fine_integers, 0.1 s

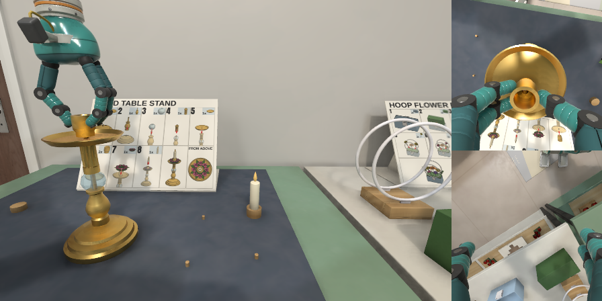R 423 -303 312, 0 0 -100, 0 100 0, 126, tips 0 -75 146, 12 74 147, -12 74 147. L 371 448 253, 1 -2 -100, -59 81 -2, 24, tips 0 20 144, 12 -21 146, -12 -21 145. Base. Camera 187 48 294, 82 50 -26, 52 -85 0
42313,-30270,31230,11,31396,34,12610,0,-7491,14558,1151,7365,14673,-1152,7366,14673,37071,44836,25254,-9658,29891,-380,2363,0,2006,14421,1152,-2060,14594,-1152,-2074,14549,0,0,0

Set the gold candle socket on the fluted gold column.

42370,-30229,31275,9,31394,30,12610,0,-7487,14560,1152,7360,14675,-1152,7360,14675,37341,44945,25058,-1723,31426,-369,918,0,54,13626,1152,-485,14078,-1151,-627,14060,8,-8,-1
